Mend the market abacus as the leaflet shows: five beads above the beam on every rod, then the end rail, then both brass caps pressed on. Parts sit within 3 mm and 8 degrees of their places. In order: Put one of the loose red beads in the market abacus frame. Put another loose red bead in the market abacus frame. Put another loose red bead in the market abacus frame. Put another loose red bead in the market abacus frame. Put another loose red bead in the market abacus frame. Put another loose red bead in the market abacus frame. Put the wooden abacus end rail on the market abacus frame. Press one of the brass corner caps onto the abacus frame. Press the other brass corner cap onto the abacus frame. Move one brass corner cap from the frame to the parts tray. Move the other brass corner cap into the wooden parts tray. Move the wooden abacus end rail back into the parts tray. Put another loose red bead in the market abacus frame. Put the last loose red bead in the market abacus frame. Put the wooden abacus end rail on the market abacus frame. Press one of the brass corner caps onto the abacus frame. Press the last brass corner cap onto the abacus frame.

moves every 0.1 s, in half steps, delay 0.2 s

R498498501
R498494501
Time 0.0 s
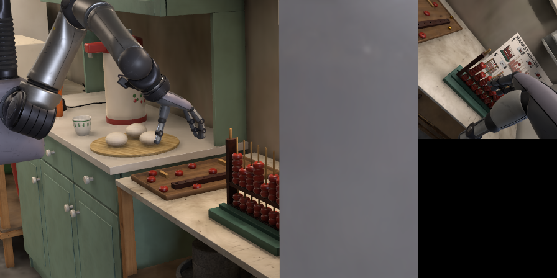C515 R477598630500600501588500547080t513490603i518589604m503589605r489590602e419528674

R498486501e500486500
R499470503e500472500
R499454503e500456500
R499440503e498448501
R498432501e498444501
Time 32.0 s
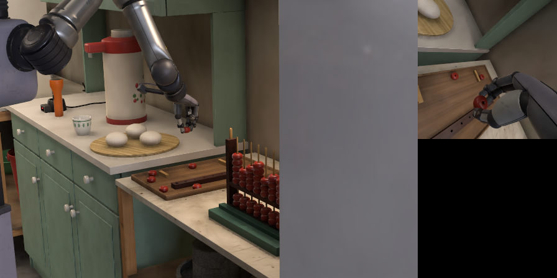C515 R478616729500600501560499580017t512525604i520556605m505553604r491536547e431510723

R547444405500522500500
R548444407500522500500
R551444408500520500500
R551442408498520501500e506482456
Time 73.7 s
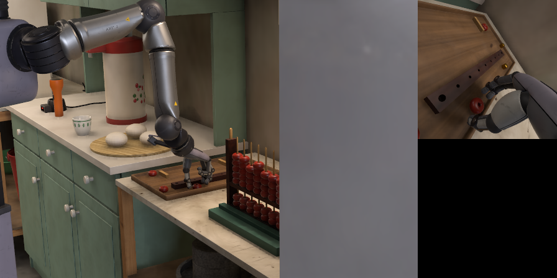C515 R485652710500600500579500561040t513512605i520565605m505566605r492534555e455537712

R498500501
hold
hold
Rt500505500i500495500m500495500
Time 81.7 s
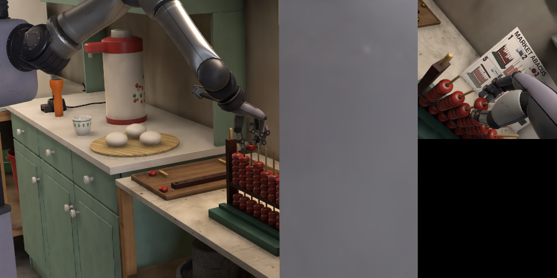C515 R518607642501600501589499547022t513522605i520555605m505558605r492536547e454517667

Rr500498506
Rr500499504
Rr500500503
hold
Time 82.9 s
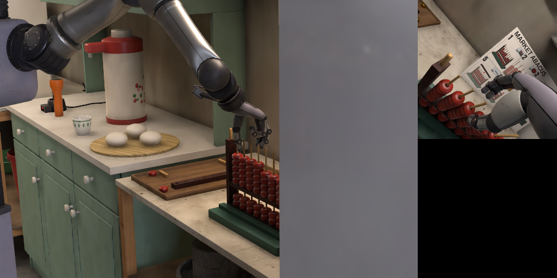C515 R518607642501600501589499547040t513513605i520566605m506565605r492534556e454517667

R498448501e488478511
R496438505
R491434516
R485436531498498501500
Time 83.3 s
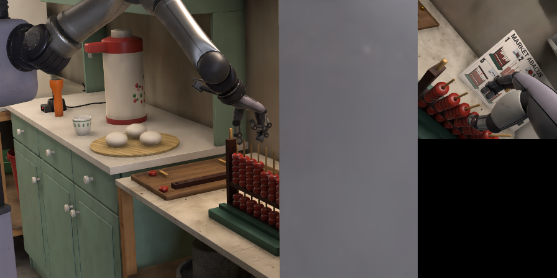C515 R518602642501600501588499547040t513513605i520566605m506565605r492534556e453514668

R477450551500490500500
R471466565500480500500
R465482575500472500500e476470527
R463490581501466502500
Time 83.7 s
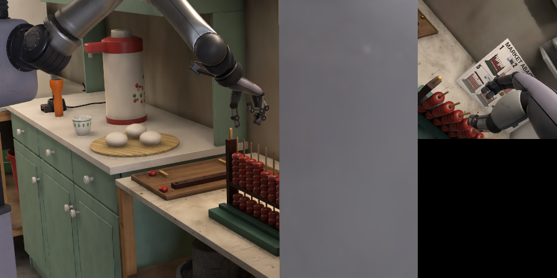C515 R516593646501600501588499548040t513513605i520566605m506565605r492534556e449508673

R461496584501462502500
R457502582500460500500
R454508579500460500500
R452514575500460500500e485484510
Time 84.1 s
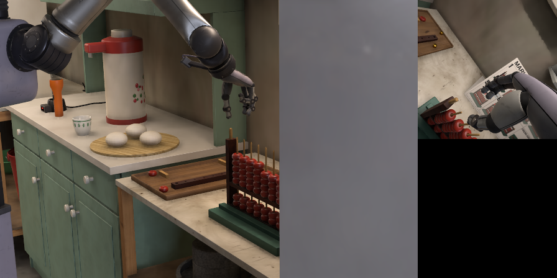C515 R511591658500600501579499561040t513513605i520566605m506565605r492534556e446504678

R452518571500460500500
R450524567500460500500e498498526
R448530564500460500500
R447536562501462502500
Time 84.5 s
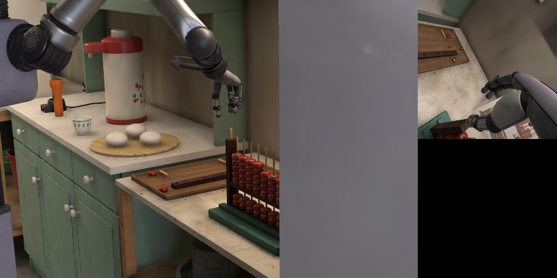C515 R504592670500600500564499577040t513513605i520566605m506565605r492534556e443501680

R445540559501462502500
R444542552500462500500
R442546549500460500500
R440548545500460500500
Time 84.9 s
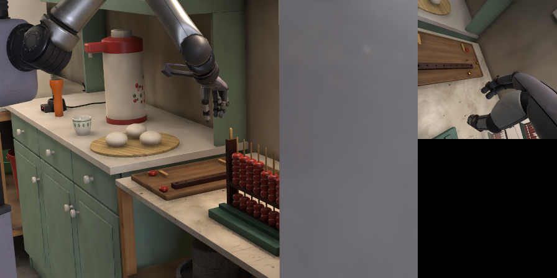C515 R496598679500600500546500589040t513513605i520566605m506565605r492534556e443501684

R442550544500460500500
R444550543500460500500
R442552544500460500500e516518496
R442552544500462500500
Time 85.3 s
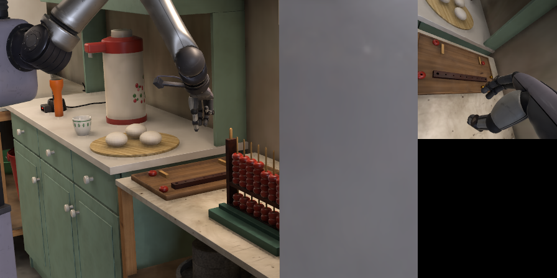C515 R487605687500600500526500596040t513513605i520566605m506565605r492534556e444503685

R441552543500462500500
R441552543500462500500
R442554540501460502500
R445556541500460500500
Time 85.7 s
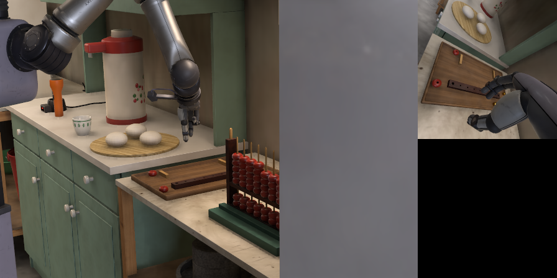C515 R478614693500600500505500600040t513513605i520566605m506565605r492534556e447505685

R445560538500460500500
R450564538500460500500e531544504
R457568534500462500500
R466570529500464500500
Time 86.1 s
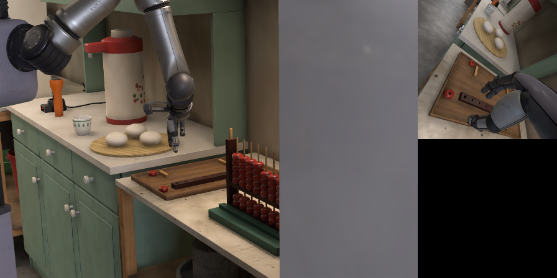C515 R470623700500600500484500599040t513513605i520566605m506565605r492534556e451510686

R475570525500472500500
R479568520
R486560516
R489550513
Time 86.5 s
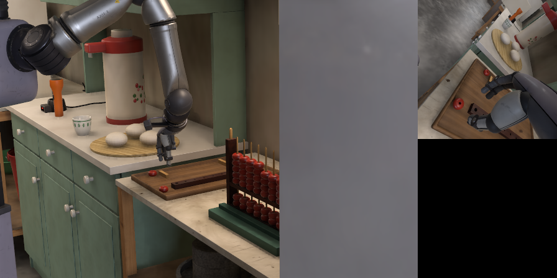C515 R464634705499600500465500594040t513513605i520566605m506565605r492534556e456519688

R493536508
R494526506
hold
hold
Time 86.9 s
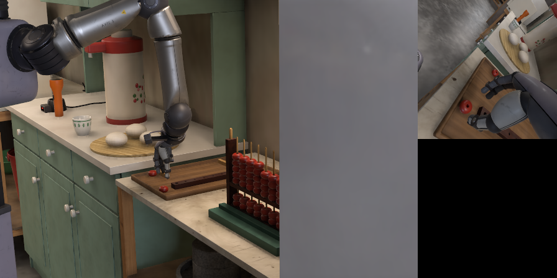C515 R462643707499600500462500592040t513513605i520566605m506565605r492534556e460526687

R498502501
hold
hold
hold
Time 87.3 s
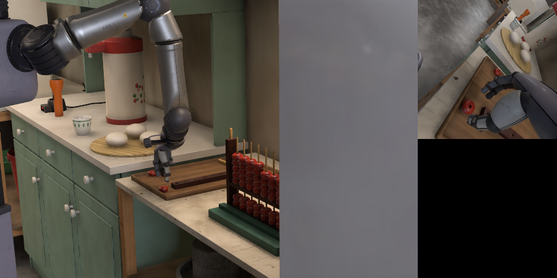C515 R462645707499600500462500592040t513513605i520566605m506565605r492534556e460528687

R498504501
R498508501
R498518501e508520489
R498526501
R498532501
R500534500
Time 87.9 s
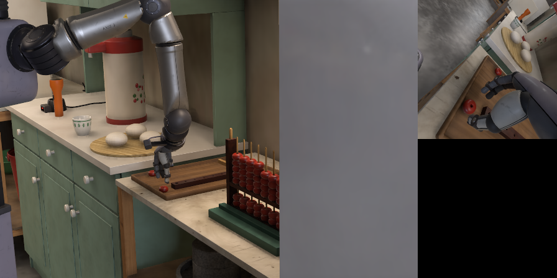C515 R462646707499600500462500592040t513513605i520566605m506565605r492534556e461529687

R499530503
R499524503
hold
hold
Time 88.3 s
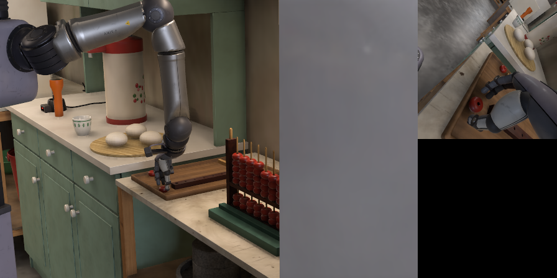C515 R462651707499600500462500592040t513513605i520566605m506565605r492534556e463534686

hold
hold
Rt499505500i500496500m500496500
Ri500495500m500495500
Rt500505500i500495500m500495500
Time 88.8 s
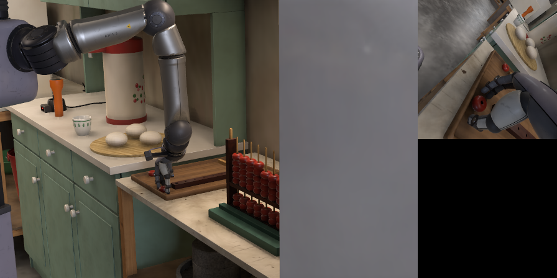C515 R462653707499600500462500592040t513513605i520566605m506565605r492534556e463536686

Rt500505500i500495500m500495500
Rt500504500i500495500m500495500
Rt500505500i500495500m500495500
Rt500505500i500495500m500495500
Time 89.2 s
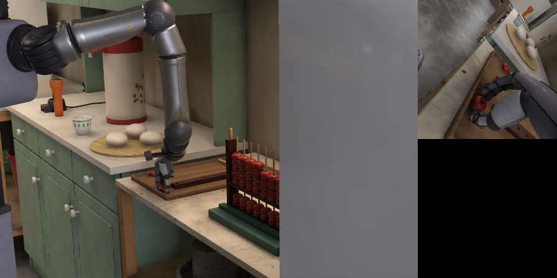C515 R462653707499600500462500592029t513518605i520560605m506560605r492534556e463536686

Rt500505500i500495500m500495500
Rt500500499i500499500m500495500
Rt500503499i499498499m500499499
Rt501508498i499496499m499498499r500500499
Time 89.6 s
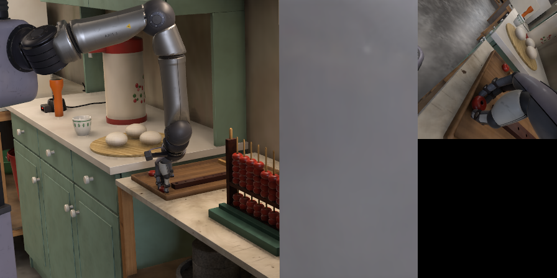C515 R462653707499600500462500592020t513522605i521556606m506554606r492534556e463536686

Rt501513497i499495498m499497498r500500497
hold
Ri499494498m500496498
Rr500500498
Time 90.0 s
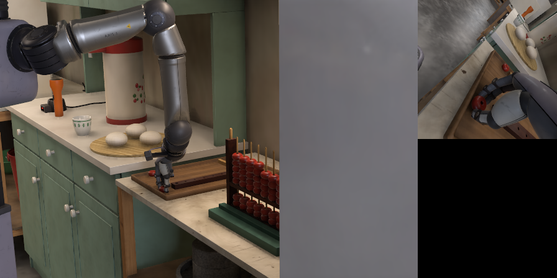C515 R462653707499600500462500592018t513523604i520555605m505553605r492534555e463536686

Ri499493499r500500498
R498494501r500500498
R498486501i499492498r500500498
R498474501r500500498
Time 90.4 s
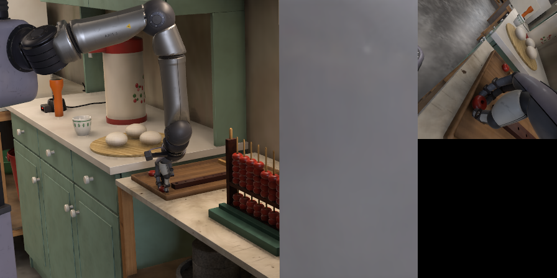C515 R462653707499600500462500592017t512524604i520556605m505552604r492534552e463536686

R497462499t502511497r500500498
R497448499
R499436498
R502422499500506500500r500501499e472430503
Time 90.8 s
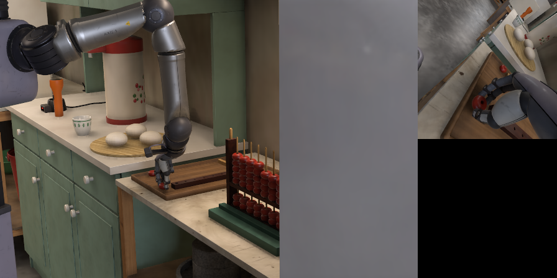C515 R462650707499600500462500592016t512524604i520555605m505552604r492534549e462533686

R504412498500512500500
R506408494500522500500
R510408490500530500500
R518408486500536500500r500501499
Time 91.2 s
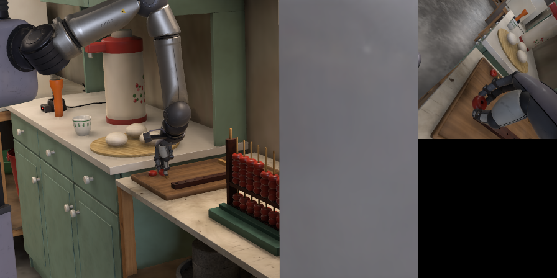C515 R462639707500600500464500593016t512524604i520555606m505552604r492535548e458523687

R526410481500538500500
R533414476500538500500e451438492
R539420470500538500500
R546428467500538500500
